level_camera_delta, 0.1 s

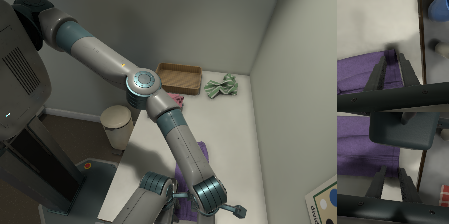R 21 743 192, 22 98 3, -19 7 -98, 32. L 122 743 177, 11 99 3, -19 5 -98, 31. Base. Camera 772, -1 74 67, 100 1 0

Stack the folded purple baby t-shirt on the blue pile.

R500501500 L501502500 B500500500
